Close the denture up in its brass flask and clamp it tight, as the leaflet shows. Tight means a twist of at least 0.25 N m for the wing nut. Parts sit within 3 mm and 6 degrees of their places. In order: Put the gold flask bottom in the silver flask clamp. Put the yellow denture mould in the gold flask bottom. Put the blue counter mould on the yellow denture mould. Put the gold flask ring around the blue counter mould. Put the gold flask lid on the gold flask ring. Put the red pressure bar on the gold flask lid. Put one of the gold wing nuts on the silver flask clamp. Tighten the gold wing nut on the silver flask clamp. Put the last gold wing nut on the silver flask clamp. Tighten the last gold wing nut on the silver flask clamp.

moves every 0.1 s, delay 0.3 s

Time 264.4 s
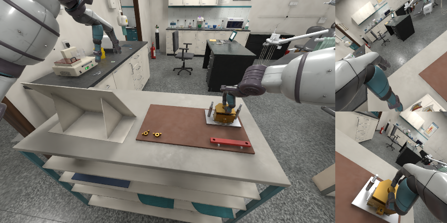C539 R583604386503600503516496599007t525539633i527579635m508556578e641509270 L438540405500600500471500404119t521514652i530370654m506370654e369557316

R501503499
R502502499
R501503500
R500504500
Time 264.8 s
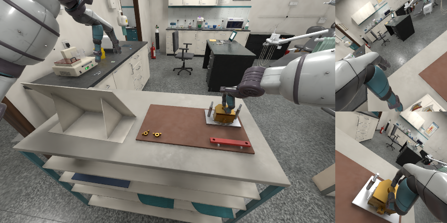C539 R583606386503600503516496599007t525539633i527579635m508556578e641510270 L438540405500600500471500404119t521514652i530370654m506370654e369557316

hold
R500504500i502482491
hold
hold
R500500500
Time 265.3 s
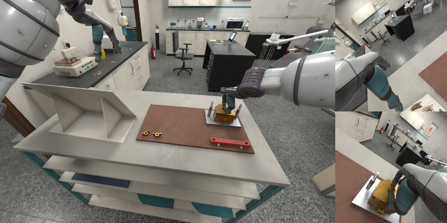C539 R583606386503600504516496599007t525539633i527579635m508556578e641511271 L438540405500600500471500404119t521514652i530370654m506370654e369557316

R500496500
R500493500e497492500
R500490500e498492499
R500491499
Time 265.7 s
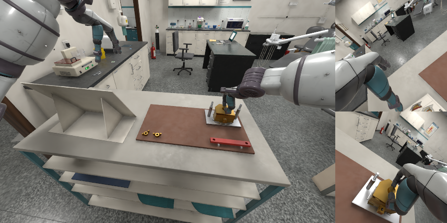C539 R583606386503600503516496599007t525539633i526579635m508556578e641510270 L438540405500600500471500404119t521514652i530370654m506370654e369557316

R500495499
hold
hold
R499499501498499498500
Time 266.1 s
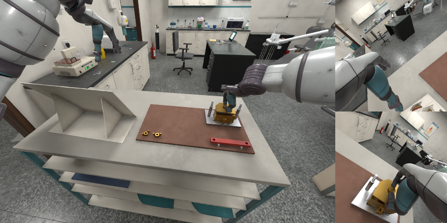C539 R583604386503600503516496599007t525539633i526579635m508556578e641509270 L438540405500600500471500404119t521514652i530370654m506370654e369557316

R499499501497498496500
R499499500498498496500
R500500500
R500503499
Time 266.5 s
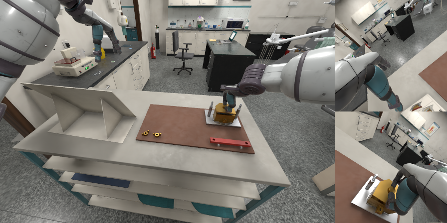C539 R583604386506600501514498599007t525539633i526579635m508556578e639508271 L438540405500600500471500404119t521514652i530370654m506370654e369557316

R501505499
R502504499
R503501500
R501501500
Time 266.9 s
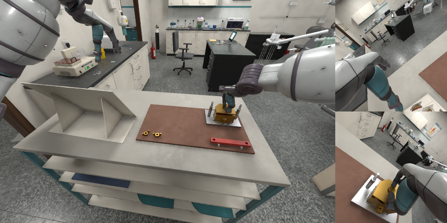C539 R583606386508600500513499599007t525539633i526579635m508556578e639508272 L438540405500600500471500404119t521514652i530370654m506370654e369557316

R500502500
hold
hold
hold
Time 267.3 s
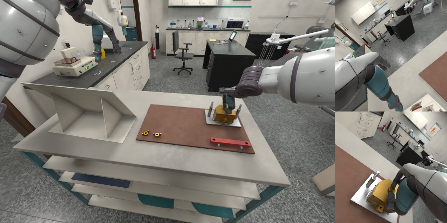C539 R584607386508600501513498599007t525539633i526579635m508556578e639509272 L438540405500600500471500404119t521514652i530370654m506370654e369557316

R500501500t501511495i502490496
Rt500500501i500499500
R500500500t500499500i500501500
hold
Rt500499499
Ri500501500
Rt500494502i499505500m500500501
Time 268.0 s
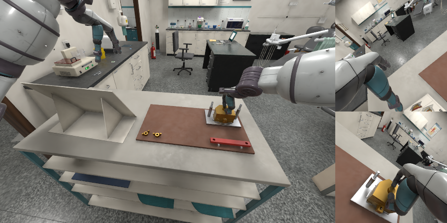C539 R584607386507600501513498599011t525537633i526580635m508556578e639509272 L438540405500600500471500404119t521514652i530370654m506370654e369557316

Rt500491501i499508500m500499507
Rt500493500m500498509
Rt499496499i499503500m500498509
R500495500t499500499i500499500m500500507e499493498
R499485499i500499500m500501505
R497481488500500501500t500501500i500499500
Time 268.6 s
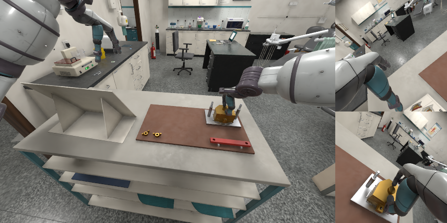C539 R584607386507600500513499599021t525529634i525588635m508554586e639509272 L438540405500600500471500404119t521514652i530370654m506370654e369557316

R496485468500501502500
R495496452500501502500m500500501e527508468
R495507443500500503500e529517466
R494516441499500503500e526516467
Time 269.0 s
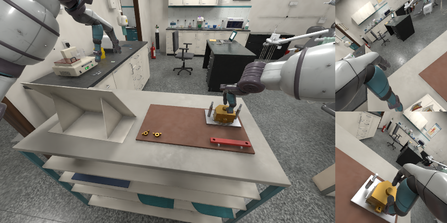C539 R583602382507600501514499599021t524530633i525587635m508554592e642506267 L438540405500600500471500404119t521514652i530370654m506370654e369557316

R491517442499500503500e522513469
R491521449498500503500e517513475
R494528458e514518482
R497533472499500502500e508520492
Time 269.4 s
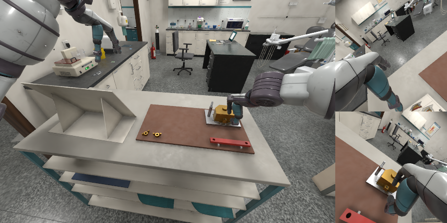C539 R580605359503600501514498599020t524530633i525587635m508554593e653512253 L438540405500600500471500404119t521514652i530370654m506370654e369557316

R499528488e502513500
R500519498e499507504
R499509500499500500500e500506503
Le499497498
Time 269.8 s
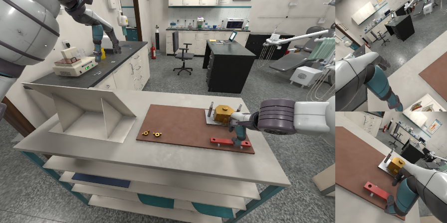C539 R578616344500600501514499599020t524530633i525587635m508554593e657519248 L438540405500600500471500404119t521514652i530370654m506370654e369558316

hold
hold
R501502501
R501509499e499501502
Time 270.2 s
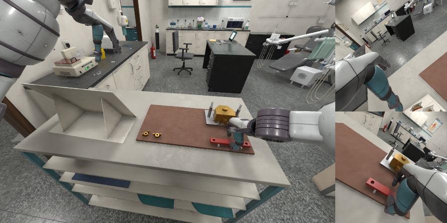C539 R578620344500600500514500599020t524530633i525587635m508554593e658522249 L438541405500600500471500404119t521514652i530370654m506370654e369558316

R501511498
R500508499
R500504500
hold
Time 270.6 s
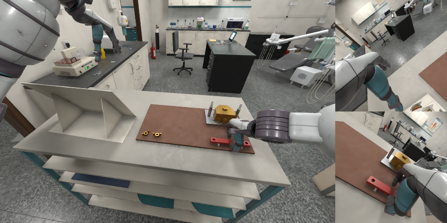C539 R578621343500600500514500599020t524530633i525587635m508554593e657521249 L438540405500600500471500404119t521514652i530370654m506370654e369557316

hold
hold
Rt500503500i500497500
Rt500504500i501495500
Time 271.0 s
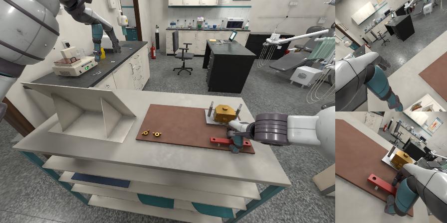C539 R578623343500600500514500599020t524530633i525587635m508554593e657522249 L438540405500600500471500404119t521514652i530370654m506370654e369557316

Rt500504500
Rt500503500i501495500
Ri500495500
Rt500502500
Rt500502500i500501500
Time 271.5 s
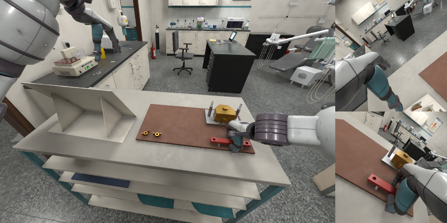C539 R578623343500600500514500599013t524534633i526581635m508554593e657522249 L438540405500600500471500404119t521514652i530370654m506370654e369557316

Rt500503500
Rt500503500i500501500
Rt500503500
Rt500502499i500496499
Rt501509495i502489495m500500497
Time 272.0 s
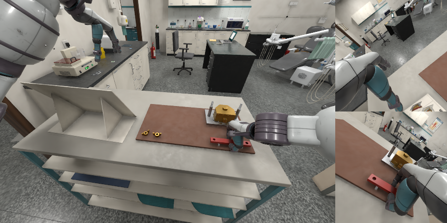C539 R578623343500600500514500599010t524537633i526581635m508554593e657522249 L438540405500600500471500404119t521514652i530370654m506370654e369557316

Rt502517491i504482491m500499496
Rt502519490i504481490m500500496
Rt502519491i503481490m500500496
Rm500500496
Rm500500496
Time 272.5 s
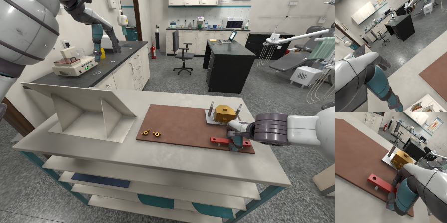C539 R578623343500600500515500599005t525540632i528578634m508554590e657522249 L438540405500600500471500404119t521514652i530370654m506370654e369557316

R500498500m500500496
hold
Rm500500496
hold
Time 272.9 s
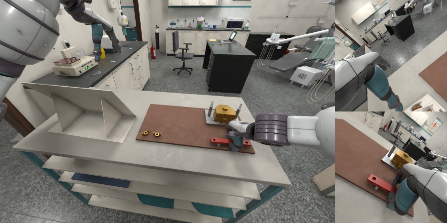C539 R578623343500600500514500599005t524541632i526578634m508554585e657522249 L438540405500600500471500404119t521514652i530370654m506370654e369557316

hold
Rm500501498
R499498500
R499494500
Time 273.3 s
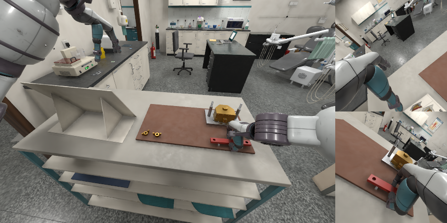C539 R578623343500600500514500599005t524541632i526578634m508554580e657522249 L438540405500600500471500404119t521514652i530370654m506370654e369557316

R500489501
R501481506
R502473514e496482501
R503468529e490479510
R503466542e486479517
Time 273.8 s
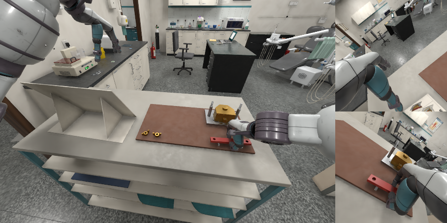C539 R578620343500600500514500599006t524541632i526578634m508555579e657520248 L438540405500600500471500404119t521514652i530370654m506370654e369557316

R504467548e484481520
R505465550e483481520
R507465549e483484520
R506465548e482487521
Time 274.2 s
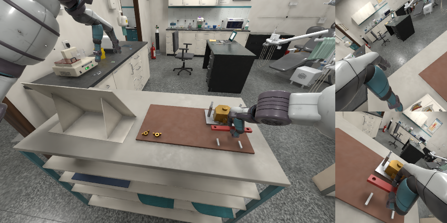C539 R579608357500600500514500599006t524541632i526578634m508555579e652512255 L438540405500600500471500404119t521514652i530370654m506370654e369558316

R505471545e483492521
R503482539e484497521
R502498524e489500515
R501512508
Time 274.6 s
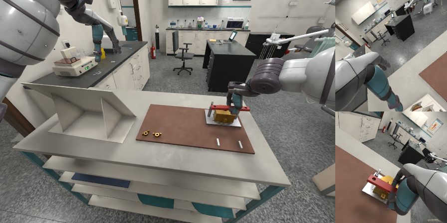C539 R582593378500600499514501599006t524541632i526578634m508555579e644506264 L438540405500600500471500404119t521514652i530370654m506370654e369557316

R501511500
hold
hold
hold
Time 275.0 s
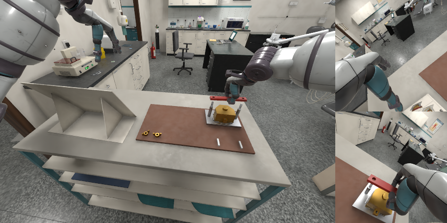C539 R583594386500600499514501599006t524541632i526578634m508555579e642508268 L438540405500600500471500404119t521514652i530370654m506370654e369557316

hold
hold
R501500499
R501500499
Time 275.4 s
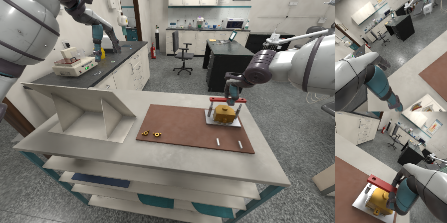C539 R583594387500600500514500599006t524541632i526578634m508555579e642508268 L438540405500600500471500404119t521514652i530370654m506370654e369557316

hold
R499499500
hold
hold
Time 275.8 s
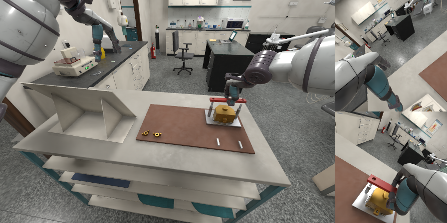C539 R583595386500600500514500599006t524541632i526578634m508555579e642508268 L438540405500600500471500404119t521514652i530370654m506370654e369557316

R500501499502502501500
R500502498503504501500
R501502498502503501500
R501501500
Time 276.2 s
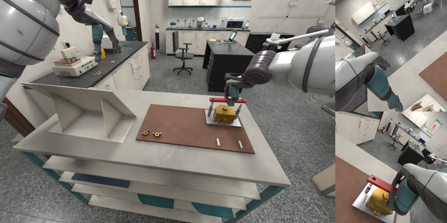C539 R583595386500600500515500599006t524541632i526578634m508555579e642508268 L438540405500600500471500404119t521514652i530370654m506370654e369557316

R500504500
R499506500
R500506499
R500505499
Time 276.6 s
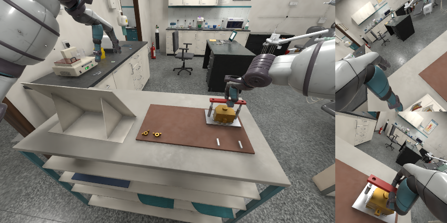C539 R583596386498600503518497598006t524541632i526578634m508555579e643510267 L438540405500600500471500404119t521514652i530370654m506370654e369557316

hold
hold
hold
hold
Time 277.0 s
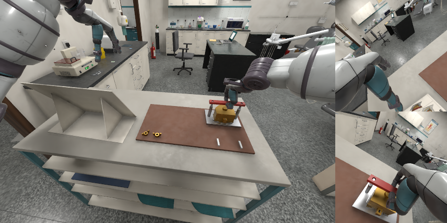C539 R583599386499600503518497598006t524541632i526578634m508555579e643511268 L438540405500600500471500404119t521514652i530370654m506370654e369557316

R500506500t504518492i504481490m500501500
R500512500e499504503
R500514500e499504503
R500509501
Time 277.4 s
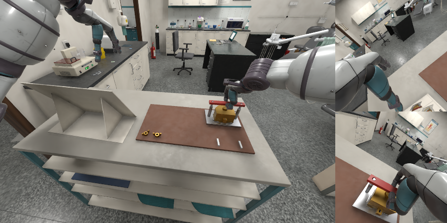C539 R583600386499600503518497598006t524541632i527578634m508555579e643512268 L438540405500600500471500404119t521514652i530370654m506370654e369557316

R499505500
R499501500501500500500
hold
hold
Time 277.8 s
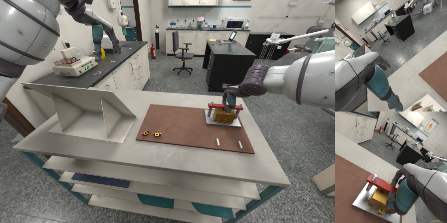C539 R583605386498600503518497598006t525541632i529578634m508556579e643513269 L438540405500600500471500404119t521514652i530370654m506370654e369557316

R500502500t502514494i501485492
Rt501505498i500494498
R500501500t500499500i501500500
Ri501500500
Rt500499500i500500499
Ri500500499
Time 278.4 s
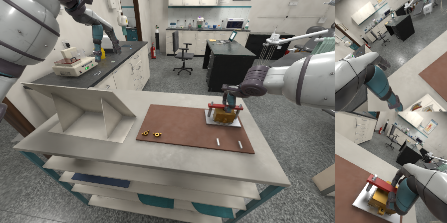C539 R583605387498600504518497598007t525540632i528578635m508556579e643514269 L438540405500600500471500404119t521514652i530370654m506370654e369558316

Rt501497501i500503500
Rt500493501i499506500m500499504
Rt500492501i498507500m500498508
Rt499495500i497503500m500498509
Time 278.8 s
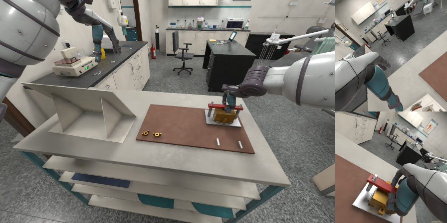C539 R583605386498600504518497598010t525538632i528581635m508556579e643514269 L438540405500600500471500404119t521514652i530370654m506370654e369558316

R500498500m500500509
R500490500
R497479499m500500504
R487467497500497500500m500500502e497482496
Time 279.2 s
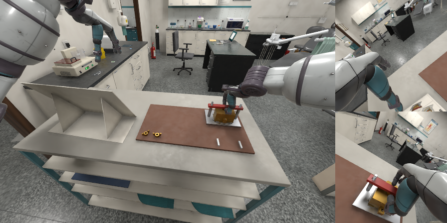C539 R583605386498600504518497598019t524531633i525586635m508554589e643514269 L438540405500600500471500404119t521514652i530370654m506370654e369558316

R475463494500494500500e493476498
R460478489499491499500
R449497486499488499500
R443511485499487499500e486500517
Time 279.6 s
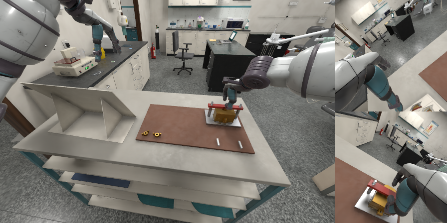C539 R578593385498600504514496599019t524531633i525586635m508554593e642507267 L438540405500600500471500404119t521514652i530370654m506370654e369557316

R442514486499487500500e484500519
R441516486499487500500e481502522
R441516485500487500500e480505523
R443517485500487500500e478507524
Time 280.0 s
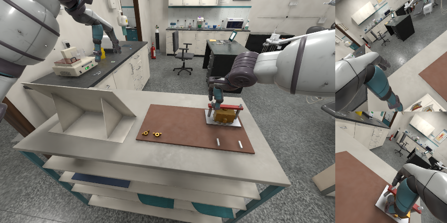C539 R555595379499600502496498600019t524531633i525586635m508554593e636506274 L438540405500600500471500404119t521514652i530370654m506370654e369557316

R443516486499487500500e477506524
R443517486499487500500e474507525
R443516485500487500500e472508525
R444516485500487500500e472510524
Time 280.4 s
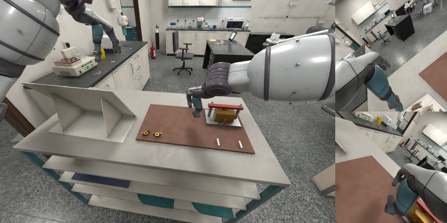C539 R530602373500600502477498597019t524531633i525586635m508554593e626508285 L438540405500600500471500404119t521514652i530370654m506370654e369557316

R444515485500487501500e469510524
R445517484499487501500e468509523
R445515485499487500500e465510523
R446515486499488500500e464511522
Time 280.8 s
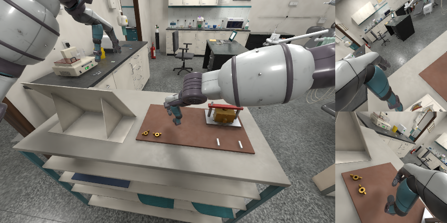C539 R506608366500600501459499591019t524531633i525586635m508554593e614511295 L438540405500600500471500404119t521514652i530370654m506370654e369557316

R450516487500489501500e467511519
R466514491500493501500e477510513
R483514495500496501500e489513508
R495508499
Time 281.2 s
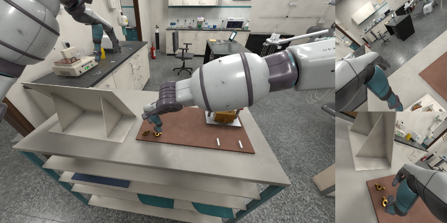C539 R483615360500600500443500582019t524531633i525586635m508554593e599514304 L438540405500600500471500404119t521514652i530370654m506370654e369557316

hold
hold
R500500500
R500501500
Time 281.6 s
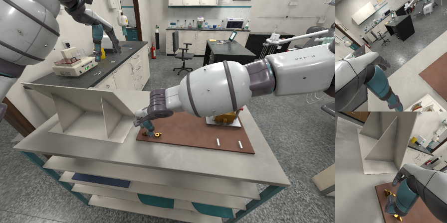C539 R478619359500600500440500580019t524531633i525586635m508554593e595518307 L438540405500600500471500404119t521514652i530370654m506370654e369558316

R500505500
R500509499
R500511499
R500509499
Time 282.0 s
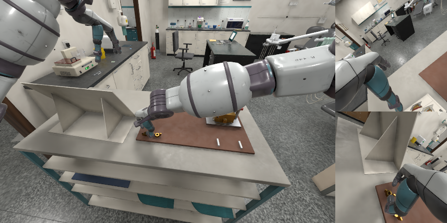C539 R478620359500600500440500580019t524531633i525586635m508554593e596519307 L438540405500600500471500404119t521514652i530370654m506370654e369558316

R500505499
hold
hold
Rt500501500i500499500
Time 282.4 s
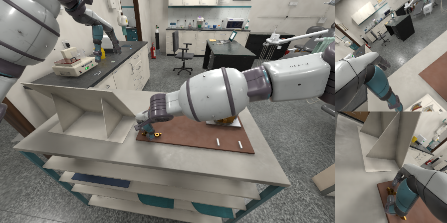C539 R478624359500600500440500580019t524531633i525586635m508554593e596522307 L438540405500600500471500404119t521514652i530370654m506370654e369558316

Rt500504500i500496500
hold
Rt500504500i500496500
Ri500496500
Ri501496500
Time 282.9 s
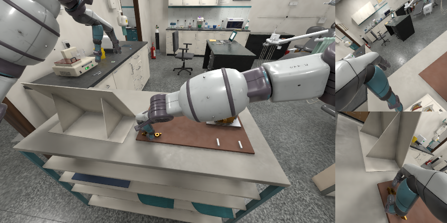C539 R478624359500600500440500580015t524533633i526583635m508554593e596522307 L438540405500600500471500404119t521514652i530370654m506370654e369558316

Rt500502500i501496500
Rt500502500i501496500
Rt500503500i500496500
Rt500503500i500496500
